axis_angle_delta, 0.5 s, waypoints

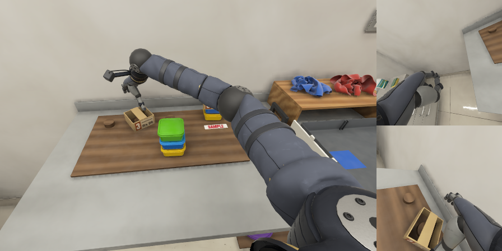R 748 -213 116, 1 0 -100, 100 5 1, 96, tips 13 -36 107, 21 129 107, 4 130 109, -13 128 107, -32 120 89. L 529 332 216, -3 0 -100, -100 -2 3, 0, tips 33 -78 95, 28 -110 122, 5 -40 64, -10 -37 59, -22 -38 55. Base. Head -34 40. Camera 120 -48 504, 63 -43 -64, -56 -83 0

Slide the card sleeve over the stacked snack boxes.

right position: 0.1 0.0 -4.3; rotation: 0.17 0.30 0.94 0.8; thumb: 0.2 1.5 1.1; index: 0.0 -1.3 1.1; middle: 0.0 -1.2 1.0; ring: 0.0 -1.1 0.8; little: 0.3 -0.7 0.7
left position: 0.0 0.0 0.0; thumb: 0.0 0.0 0.0; index: 0.0 0.0 0.0; middle: 0.0 0.0 0.1; ring: 0.0 0.0 0.0; little: 0.0 0.0 0.0
base: 0.0 0.0 0.0
